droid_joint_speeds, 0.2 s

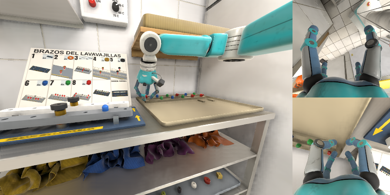R joints 77 66 -64 110 69 -90 18, 522 -302 54, 37 -18 -91, 71 69 16, 34, tips 0 -24 123, 24 0 123, 0 24 123, -24 0 123. L joints 81 101 -56 136 -64 92 -33, 295 341 127, -1 0 -100, 0 -100 0, 126, tips 0 73 123, 73 0 123, 0 -73 123, -73 0 123. Torso joints 371. Base. Head -34 12. Camera 155 -53 136, 81 -55 -20, -56 -83 0

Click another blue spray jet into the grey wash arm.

[-0.13, 0.17, -0.07, -0.32, -0.48, 0.25, -0.23, 0.73, 0.000, 0.000, 0.000, 0.000, 0.000, 0.000, 0.000, 0.000, 0.000, 0.000, 0.000, 0.000, 0.00, 0.00, 0.00, 0.00, 0.00, 0.00, 0.00, 0.00, 0.000, 0.000, 0.000, 0.000, 0.000, 0.000, 0.000, 0.000, 0.000, 0.000, 0.000, 0.000, 0.000, 0.000, 0.000, 0.00, 0.00, 0.00]
